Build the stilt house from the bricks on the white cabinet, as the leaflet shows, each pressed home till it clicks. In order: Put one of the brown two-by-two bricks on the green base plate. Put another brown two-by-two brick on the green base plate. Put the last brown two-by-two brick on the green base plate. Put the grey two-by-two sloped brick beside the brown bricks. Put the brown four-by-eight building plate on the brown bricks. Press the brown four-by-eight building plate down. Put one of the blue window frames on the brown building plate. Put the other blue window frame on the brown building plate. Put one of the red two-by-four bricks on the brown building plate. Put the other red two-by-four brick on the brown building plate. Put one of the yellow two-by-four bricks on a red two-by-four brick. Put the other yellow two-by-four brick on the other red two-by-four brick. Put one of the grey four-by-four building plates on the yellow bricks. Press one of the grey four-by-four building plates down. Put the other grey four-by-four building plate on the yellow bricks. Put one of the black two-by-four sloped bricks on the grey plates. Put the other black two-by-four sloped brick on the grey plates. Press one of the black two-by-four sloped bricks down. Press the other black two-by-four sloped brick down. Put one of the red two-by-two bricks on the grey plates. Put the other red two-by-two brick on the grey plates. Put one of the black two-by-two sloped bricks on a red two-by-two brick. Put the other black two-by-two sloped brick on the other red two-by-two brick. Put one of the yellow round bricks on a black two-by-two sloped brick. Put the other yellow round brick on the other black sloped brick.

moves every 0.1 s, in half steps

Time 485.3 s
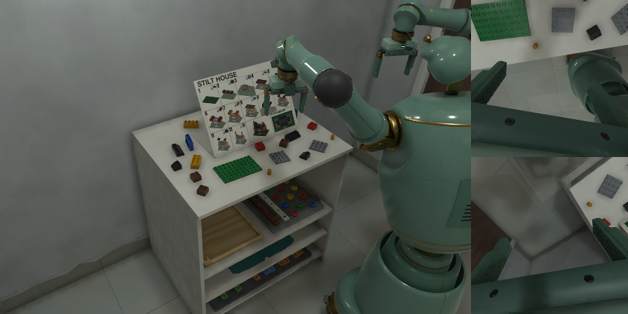C537 R645652573500600501402500482110e716612577 L547670534500600500599500517110e564609464

R500500500500500500482
R492518508500498500500
R479548522500496500467 L502498499
R469572534500496500500
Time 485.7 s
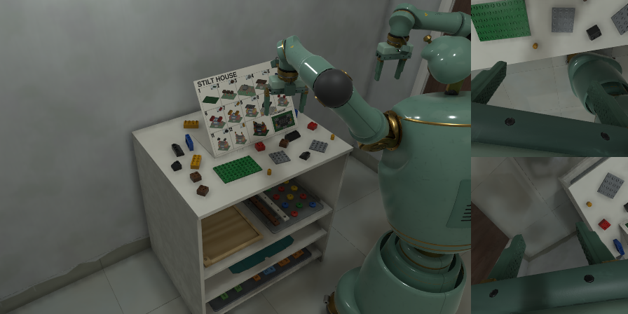C537 R643659576500600500402500480069e714614578 L547670534500600500599500517110e564609464

R463582536500494500481
R463586536500494500500
R462588539501494502500
R461586541501494502500
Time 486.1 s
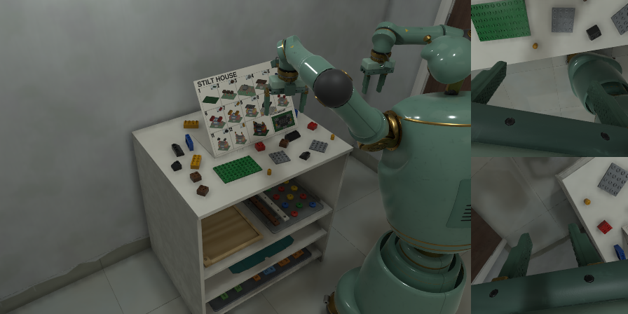C537 R635677584500600500403500476050e708625584 L547670534500600500599500517110e564609464

R461586541501492502500
R461586541503492501500 L499500498
R460588542503494501500
R459590540501494502500
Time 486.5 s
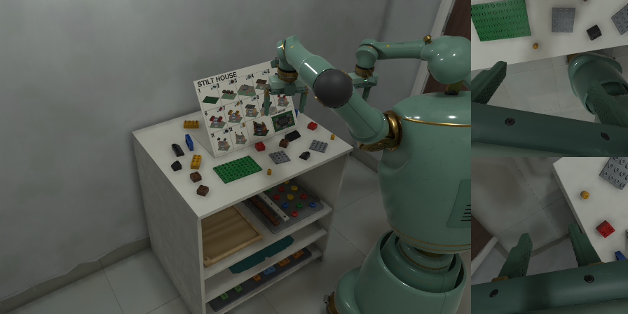C537 R627695593500600500404500471050e699636586 L547670534500600500599500517110e564609464

R461588539501492502500
R463586540
R465584540503494501500
R474562529
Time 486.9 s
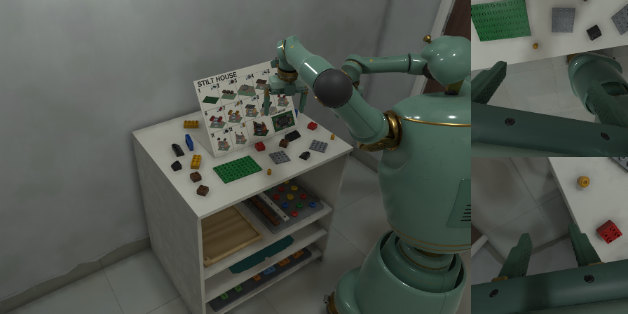C537 R620711600500600500405500467050e690649585 L547670534500600500599500517110e564609464

R486528513
hold
hold
hold
hold
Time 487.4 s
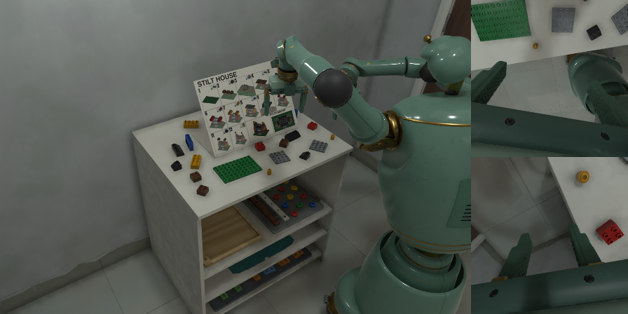C537 R618715602500600501406500467050e688651584 L546670534500600500599500517110e564609464

B500500501
B501503506
B504508516
B506514527
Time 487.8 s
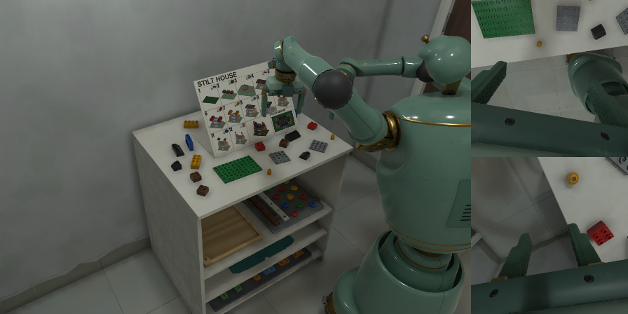C537 R612715601499600501407500464050e684651585 L543670530500600500598500520110e563609462

B508520538
B509525548
B511529557
B513533565
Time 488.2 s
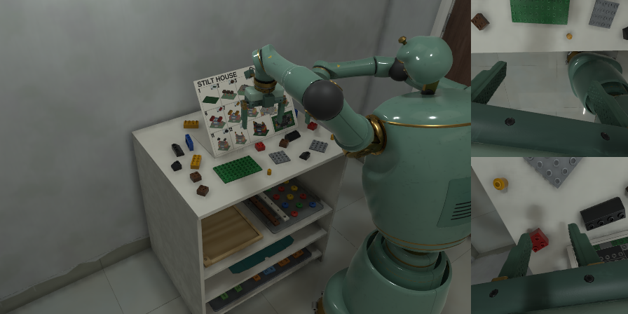C537 R583715592499600501413500450050e659651586 L524670512500600500594500534110e555609449

B514537572
B514540577
B515542581
R502498499500498500500 B515543583
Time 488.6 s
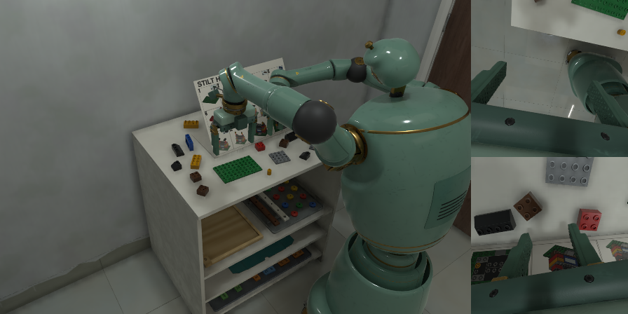C537 R546715573499600501425500434050e618651582 L505670484500600500585500552110e547609425

B515543583
R502498499500500500500 B515542581
B515541579
B514538574
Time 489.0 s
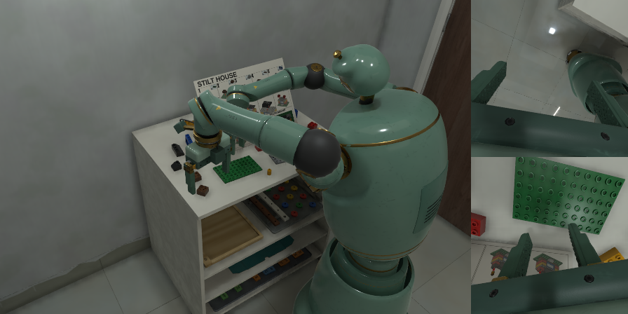C537 R504715538500600500445500417050e576651567 L487670441500600500569500572110e543609398

B513535568
B512531561
B511527553
B509522544
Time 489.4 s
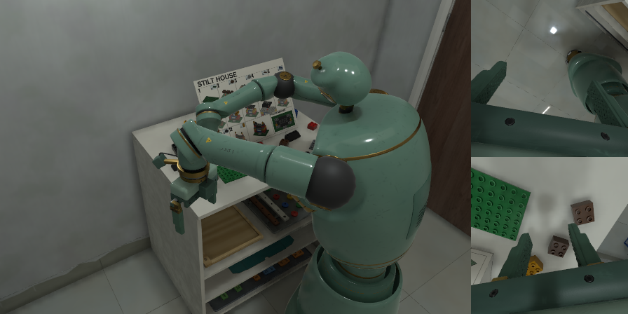C537 R483715510499600501460500408050e546651550 L482670411500600500556500583110e545609378

B507517533
B504511522
B502506510
hold
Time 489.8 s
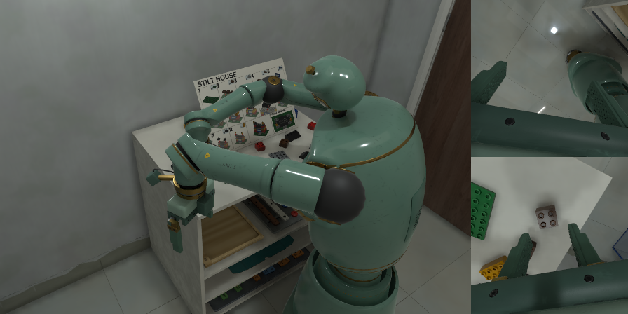C537 R477715500499600501465500406050e536651542 L482670402500600500551500586110e547609370

hold
hold
hold
R506514495
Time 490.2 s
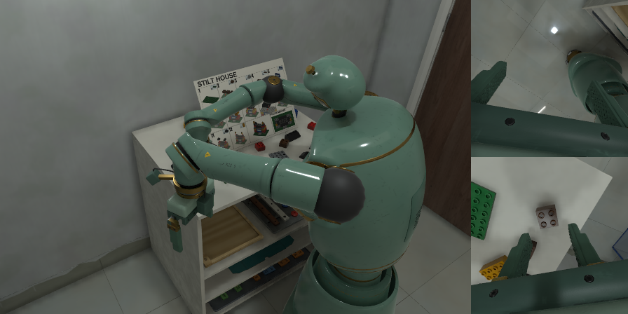C537 R477715500499600500465500406050e536651542 L482670402500600500551500586110e547609370

R510530493
R509536496
R504530498
R500518500
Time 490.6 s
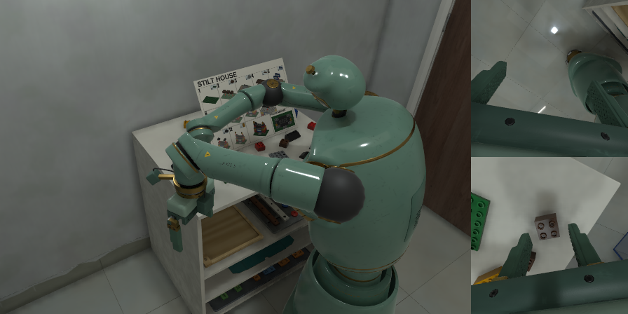C537 R478722500499600500465500406050e536655542 L482670402500600500551500586110e547609370

hold
hold
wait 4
R502496499
hold
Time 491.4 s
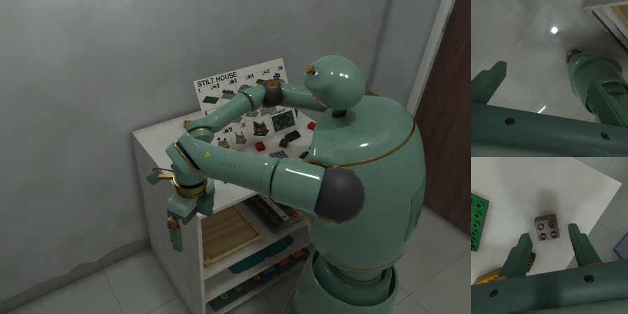C537 R478722500499600500465500406050e536655542 L482670402500600500551500586110e547609370

hold
hold
R502508504500502500500
R502516505500506500500
R502524505
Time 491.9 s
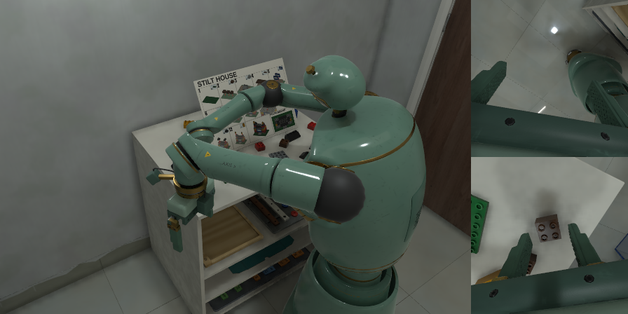C537 R478723500499600500464500407050e536656543 L482670402500600500551500586110e547609370

R503526501
R502522499
R502514499
hold
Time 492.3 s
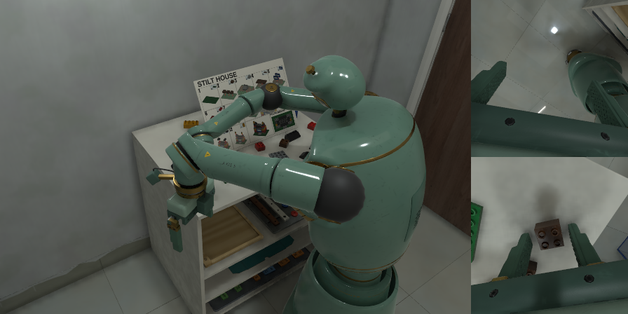C537 R479728501499600500462500407050e536659543 L482670402500600500551500586110e547609370

hold
R500500500
R500500500500500500460
R500500500500500500460
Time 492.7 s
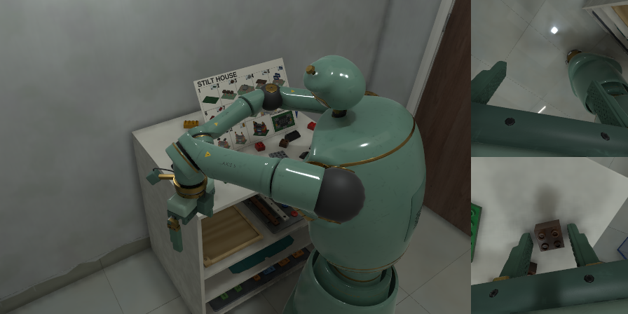C537 R479729501499600500462500407033e535659543 L482670402500600500551500586110e547609370

R502498499500500500467
hold
hold
hold
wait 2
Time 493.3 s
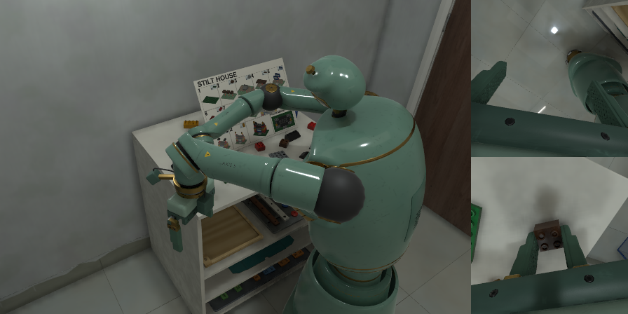C537 R479729500499600500462500407030e536659543 L482670402500600500551500586110e547609370

R507478510501508497500
R513458520502518495500
R523460531501526493500
R531474541502530490500
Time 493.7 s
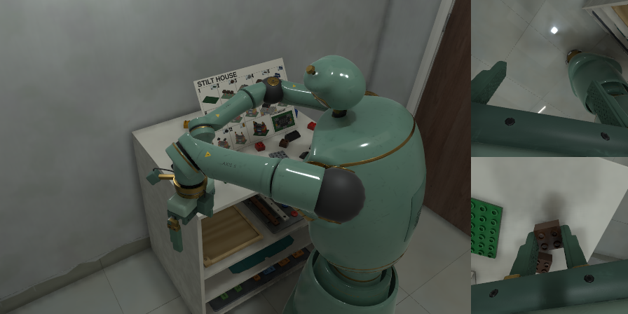C537 R482722505503600501450502414030e536655547 L482670402500600500551500586110e547609370

R535484548502534490500
R536490552502534490500
R538492551501534488500
R537494549501534488500
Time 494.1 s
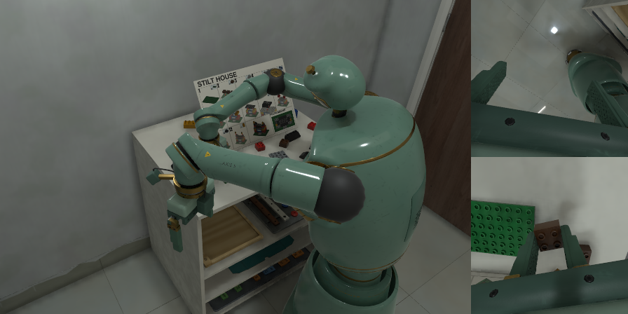C537 R489721515509600501433507426030e540652557 L482670402500600500551500586110e547609370

R537496549500534489500
R535500548498534490500
R529512542498532490500
R523520531498526490500
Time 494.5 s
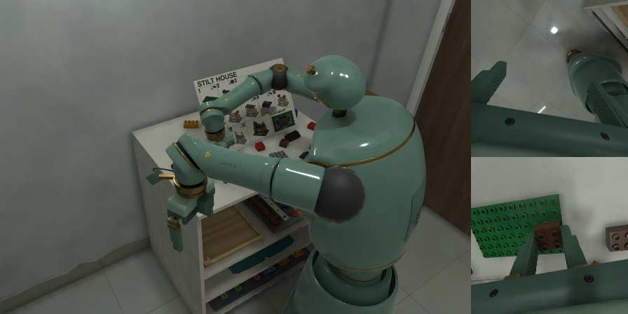C537 R496722525517598496416512447030e544653567 L482670402500600500551500586110e547609370

R514516518499514494500
hold
hold
hold
R502504499
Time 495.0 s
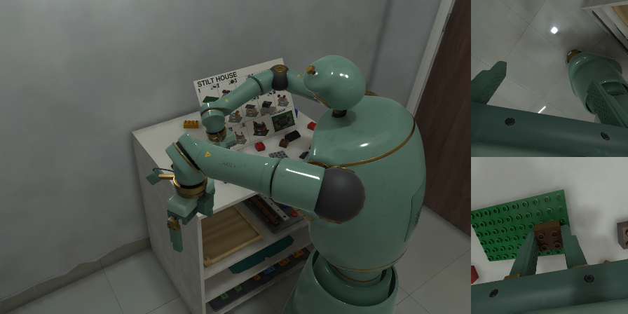C537 R497723526519598495415514450030e545654569 L482670402500600500551500586110e547609370

R503510501
R503510501
R503508501
R502506499
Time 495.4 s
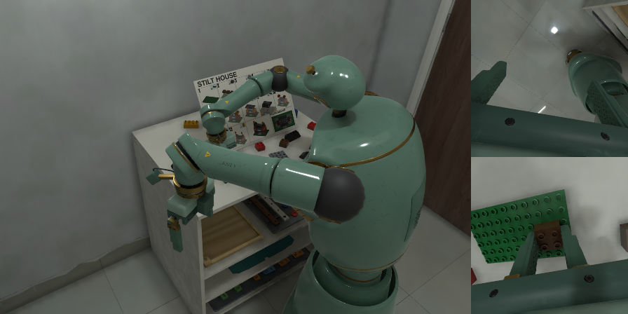C537 R498725527519598495415514450030e545655570 L482670402500600500551500586110e547609370

R502504499
R504502500
R510500502
R511498500
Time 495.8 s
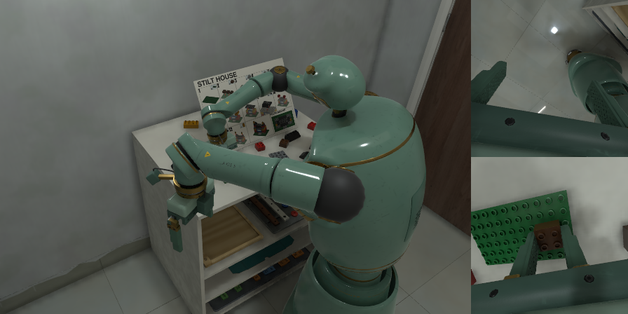C537 R498726527518598495415514450030e546656570 L482670402500600500551500586110e547609370

R509500496
R506502495502498505500
R505504496505498511500
R504504498505500517500
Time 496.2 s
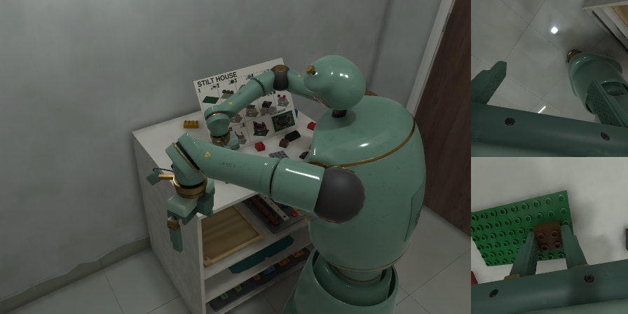C537 R500726526515599497415511449030e546655572 L482670402500600500551500586110e547609370

R504506498504500520500
R504508500504500520500
R504510500505500515500
R502514499501500508500
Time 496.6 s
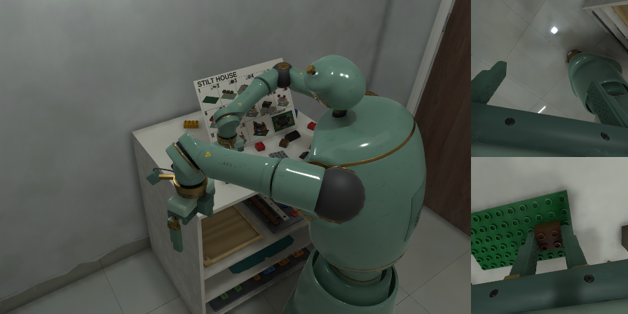C537 R500727526501600501414501449030e549654575 L482670402500600500551500586110e547609370

R502516499
R502516499500500500500
R502514499
R503506501
